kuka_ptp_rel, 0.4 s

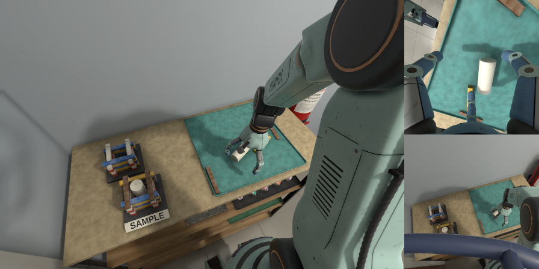R joints 21 12 128 11 38 -27, 319 -106 959, -5 10 -99, 100 -5 -5, 118, tips 0 -66 147, 59 34 147, -58 34 147. Torso joints 287. Base. Head -22 51. Camera 43 182 1533, 59 -23 -77, -37 -93 0

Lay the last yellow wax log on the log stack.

PTP_REL {A1 4.84, A2 2.57, A3 -7.43, A4 -2.81, A5 3.26, A6 -13.27}
GRIP(87.1)
SET_thumb({thumb_x 0.0, thumb_y 2.9, thumb_z 0.0})
SET_index({index_x -11.7, index_y -7.2, index_z 0.0})
SET_middle({middle_x 11.8, middle_y -7.0, middle_z 0.0})
